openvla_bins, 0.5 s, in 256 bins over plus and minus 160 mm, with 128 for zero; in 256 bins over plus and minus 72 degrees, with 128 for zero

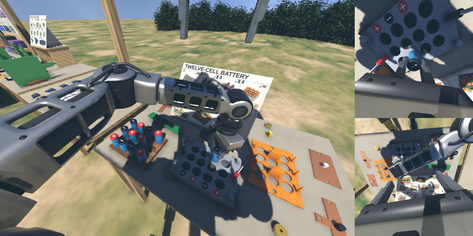R 70 -160 222, 0 76 65, -93 -24 27, 110. L 148 122 435, 0 76 65, -26 -63 73, 32. Base. Head 12 41. Camera 459, 0 -76 -65

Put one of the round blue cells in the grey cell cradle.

128 128 128 128 128 128 255 128 136 135 128 128 128 50 128 128 128 128 128
